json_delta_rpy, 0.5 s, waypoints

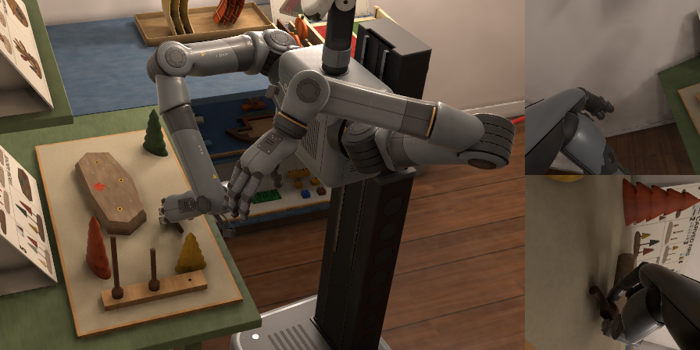R 409 -128 33, -11 -74 -66, 99 -15 0, 6, tips 15 33 123, 25 67 125, 6 44 72, -13 40 64. L 416 315 417, 0 0 -100, -96 -27 0, 96, tips 17 13 122, 29 -106 123, 6 -107 125, -18 -107 121. Camera 964 1304 1297, -40 -70 -59, -89 46 5

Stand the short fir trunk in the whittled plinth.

{"right": {"position": {"x": -1.0, "y": -1.8, "z": 36.8}, "rotation": {"roll": 0.3, "pitch": 0.6, "yaw": -0.1}, "grip": 0.00, "thumb": {"thumb_x": 4.0, "thumb_y": 7.1, "thumb_z": -2.1}, "index": {"index_x": -1.2, "index_y": -10.8, "index_z": -3.2}, "middle": {"middle_x": 0.0, "middle_y": 0.1, "middle_z": -5.7}, "ring": {"ring_x": 0.0, "ring_y": 0.0, "ring_z": -4.7}}, "left": {"position": {"x": -0.1, "y": -0.5, "z": 0.4}}}
